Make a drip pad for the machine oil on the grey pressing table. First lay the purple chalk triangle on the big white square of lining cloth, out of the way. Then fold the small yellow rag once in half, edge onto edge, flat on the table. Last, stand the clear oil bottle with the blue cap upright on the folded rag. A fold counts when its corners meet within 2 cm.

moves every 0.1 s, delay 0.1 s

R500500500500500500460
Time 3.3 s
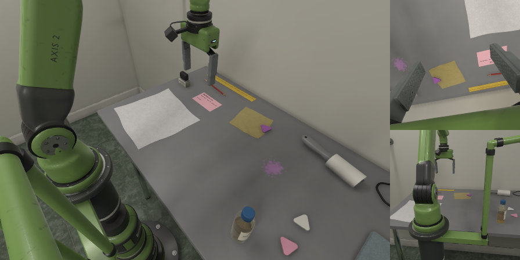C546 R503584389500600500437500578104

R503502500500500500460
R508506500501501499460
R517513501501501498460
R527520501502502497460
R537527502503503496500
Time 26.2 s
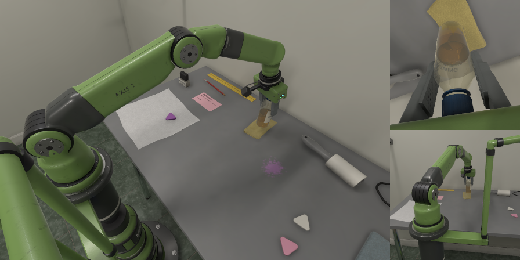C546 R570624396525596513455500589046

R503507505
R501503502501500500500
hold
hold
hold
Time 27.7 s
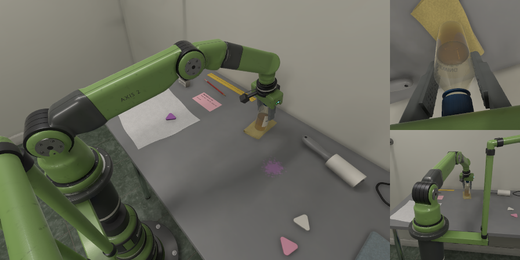C546 R570633398526596513454500589046

hold
hold
hold
hold
hold
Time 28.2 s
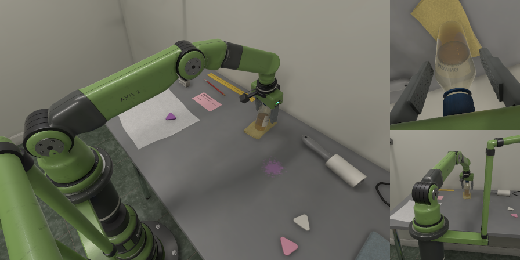C546 R570633398526596513454500589076

R500499500
R499495499
R497488498
R494476497
R490465495
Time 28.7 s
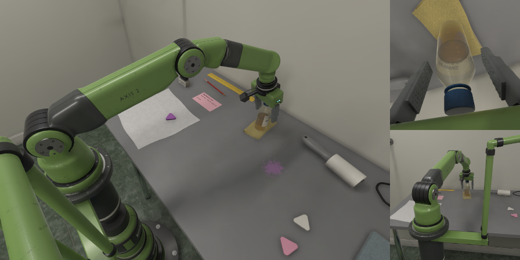C546 R569630397526596513454500589076

R485456492
R479454489
R471459485
R463467481
R461476480
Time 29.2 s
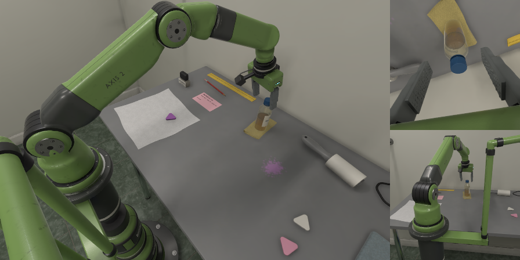C546 R559609392526596514454500589076

R465481481
R474487486
R483492491
R492497496
hold
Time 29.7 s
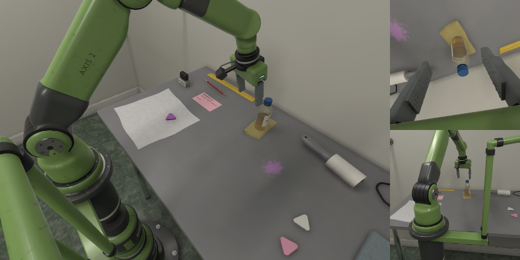C546 R545602385526596514454500589076

hold
hold
hold
hold
hold
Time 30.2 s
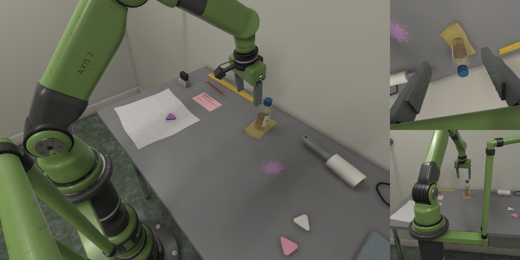C546 R545602385526596513454500589076

hold
hold
hold
hold
hold
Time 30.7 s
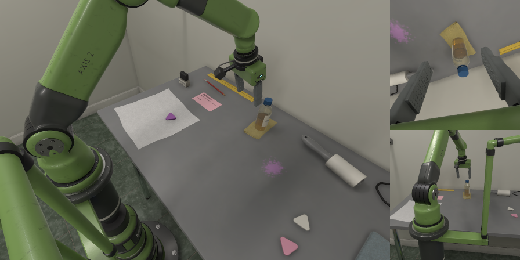C546 R545602385526596513454500589076

done
